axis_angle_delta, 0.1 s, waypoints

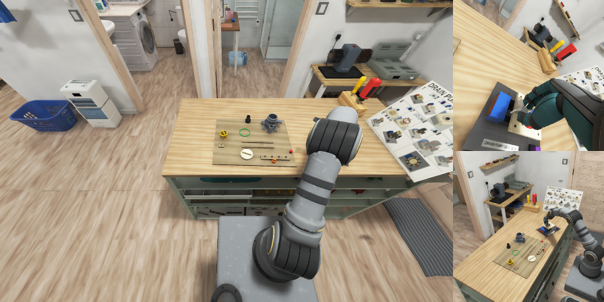R 536 -324 113, -2 -1 -100, 75 -66 -1, 12, tips 12 27 104, 19 52 105, 5 52 105. Base. Head 0 53. Camera 14 158 678, 60 0 -80, 0 -100 0

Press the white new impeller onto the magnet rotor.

position: 0.1 -5.8 -0.6; gripper: 0.0; thumb: 0.1 1.5 -0.5; index: 0.0 -0.7 -0.2; middle: 0.0 -0.9 -0.3
base: -0.1 -0.1 0.0
head: 0.1 0.0
